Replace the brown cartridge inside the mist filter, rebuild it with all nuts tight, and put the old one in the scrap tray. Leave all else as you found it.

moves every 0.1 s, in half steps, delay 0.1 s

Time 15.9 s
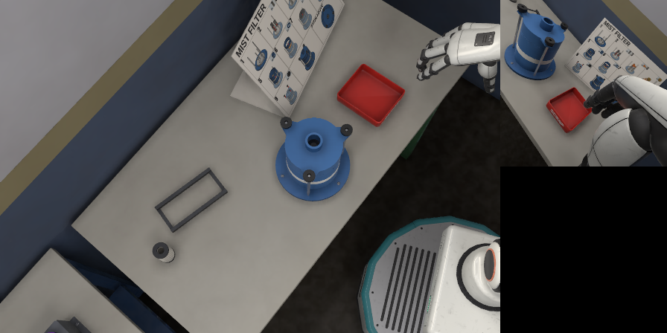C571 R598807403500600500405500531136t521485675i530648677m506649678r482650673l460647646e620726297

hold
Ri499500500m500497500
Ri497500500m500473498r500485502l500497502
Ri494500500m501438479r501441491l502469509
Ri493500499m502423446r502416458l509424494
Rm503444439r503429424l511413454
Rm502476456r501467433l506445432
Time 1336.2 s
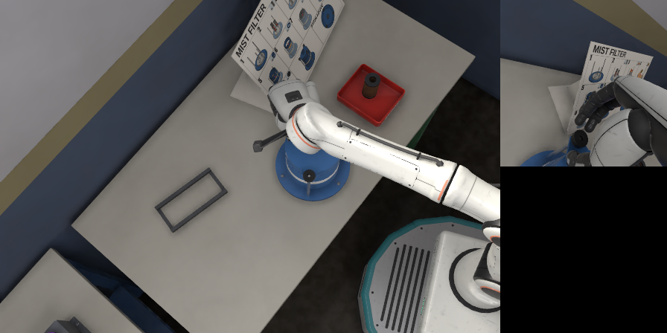C571 R492812382500600500475500597044t522534676i534599678m509599678r486557590l470556581e596747301

Rr500500503
Rr500500503l501499503
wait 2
R504496501500502500500
R504492501500504500500
R504488499
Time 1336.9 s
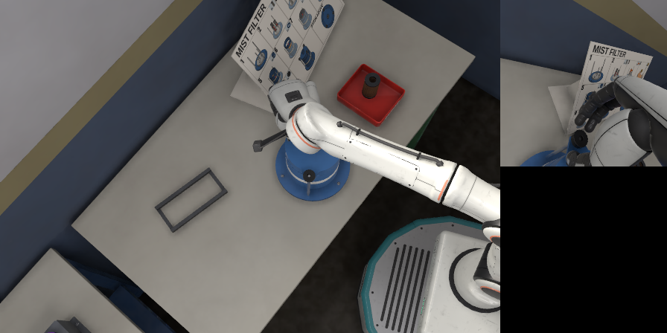C571 R492812382500600500476500597044t522534676i534599678m509599678r486557594l470556585e596747301

R502484499
R502478499
R501478498
R501478498
R500476500
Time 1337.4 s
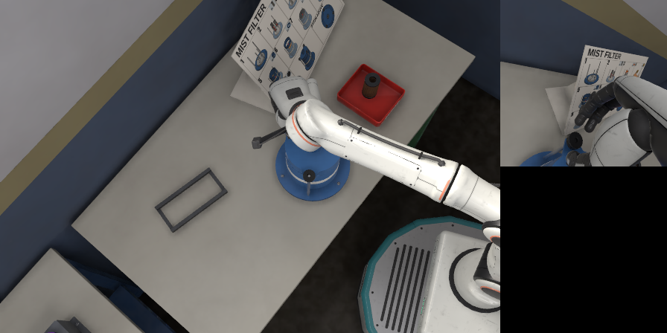C571 R492807382500600500477500597044t522534676i534599678m509599678r486557594l470556585e596747301

R502476499501492498500
R504478495501480498500
R507480492500472500500
R508484488499468502500
R510488482499466502500
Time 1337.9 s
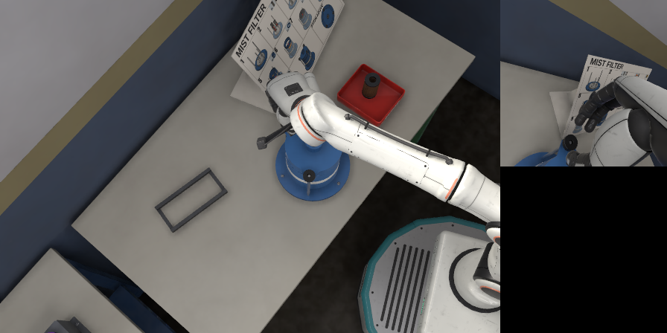C571 R492802381501600501461500592044t522534676i534599678m509599678r486557594l470556585e600746300

R509492478499466502500
R511494476499466502500
R511498478500464500500
R511498478500464500500
R511498478498466501500
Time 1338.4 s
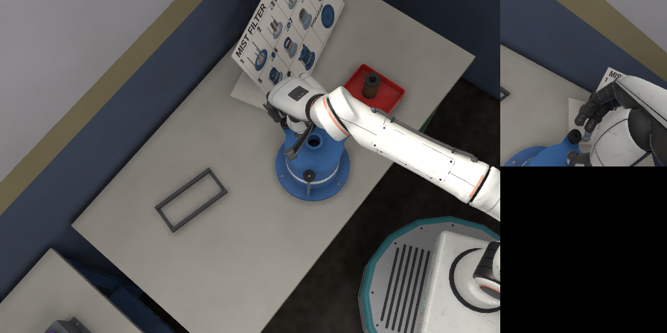C571 R495801375501600501432500574044t522534676i534599678m509599678r486557594l470556585e607744296

R511498478498466501500
R511498478499466502500
R511498478499466502500
R511500478498466499500
R510500480498466499500
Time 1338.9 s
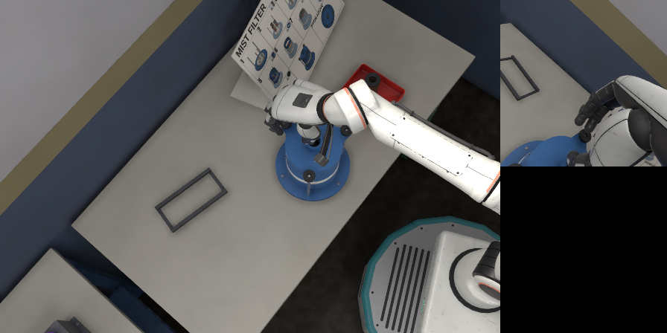C571 R497800369500600501412500548044t522534676i534599678m509599678r486557594l470556585e611744295

R509500478498466501500
R511500478498464499500
R511500478498464499500
R511498478498466499500
R511498478498466499500
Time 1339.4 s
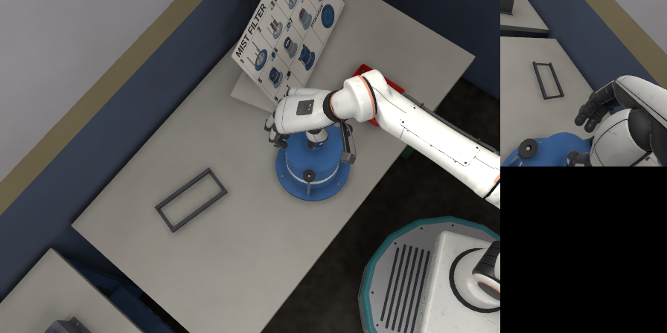C571 R500801363500600502401500515044t522534676i534599678m509599678r486557594l470556585e611744295

R509500478498466499500
R509500478498466499500
R509500476498464499500
R509498478496464499500
R511500478496466499500
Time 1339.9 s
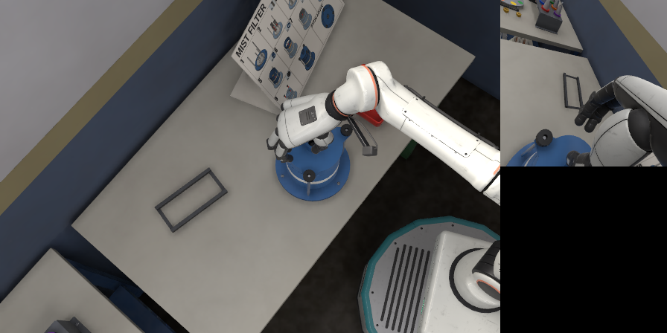C571 R502801357499600502402500482044t522534676i534599678m509599678r486557594l470556585e609744298

R511500478499466498500
R511500478499466498500
R510500480497466497500
R510502480497466497500
R509504478499464498500
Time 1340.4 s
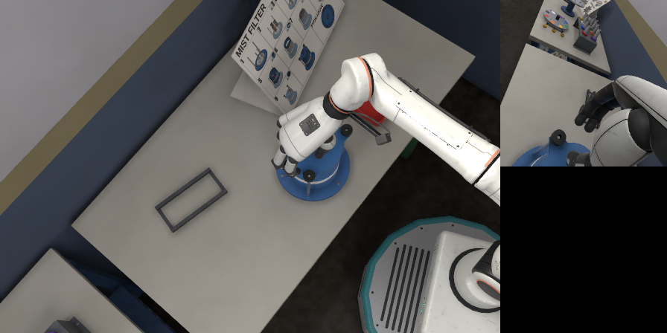C571 R505800351499600502413500451044t522534676i534599678m509599678r486557594l470556585e605745301

R508508479498464499500
R507514483499468498500
R505518489497478497500
R504520493497488497500
R503522497499496498500
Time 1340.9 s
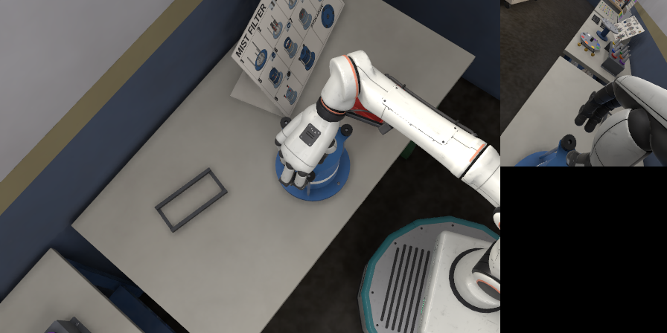C571 R506804347499600501430500429044t522534676i534599678m509599678r486557594l470556585e601746305

R501520496
R502520499
R502520501
R502518501
R502514499
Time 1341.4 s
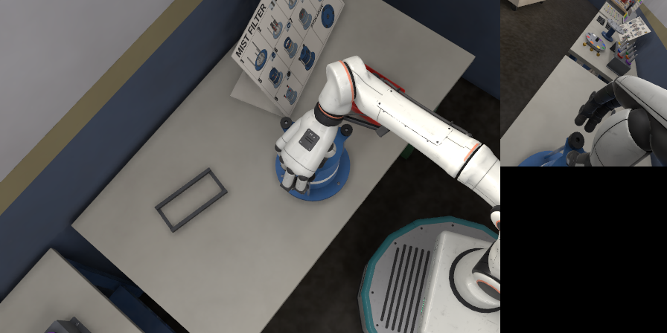C571 R506810347500600501431501428044t522534676i534599678m509599678r486557594l470556585e601746305

R502506499
hold
hold
R502500501
R502502501
hold
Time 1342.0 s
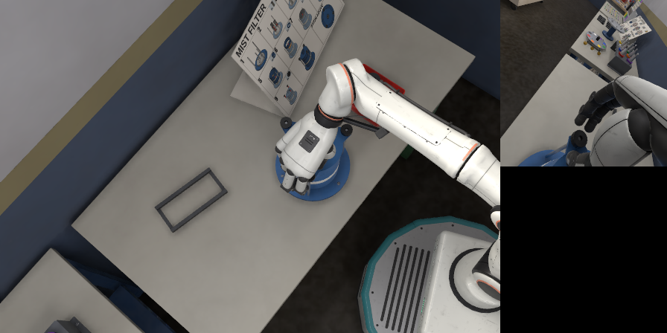C571 R506812347500600501431501428044t522534676i534599678m509599678r486557594l470556585e601746305

R501500498
hold
hold
Rt500501501i500497500m500497500
Rt500504501i500495500m500495500
